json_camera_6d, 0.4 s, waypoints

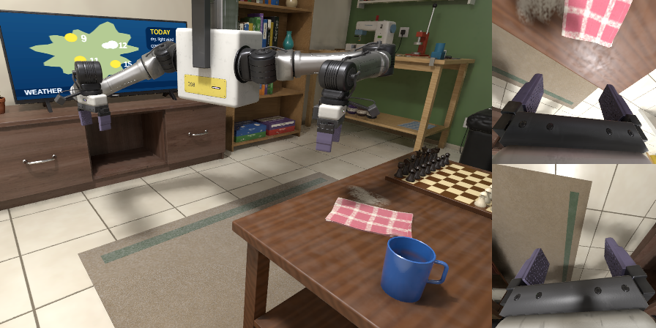R -522 -139 1123, -4 93 37, -84 -23 49, 94. L 223 -61 874, -4 93 37, -44 31 -84, 94. Camera 437, 4 -93 -37
{"right": {"position": [-0.522, -0.139, 1.123], "rotation": [-0.538, 0.292, -0.791, -0.842, -0.232, 0.487], "gripper": 0.094}, "left": {"position": [0.223, -0.061, 0.874], "rotation": [0.896, 0.196, -0.399, -0.443, 0.313, -0.840], "gripper": 0.094}}

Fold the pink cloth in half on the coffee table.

{"done": true}
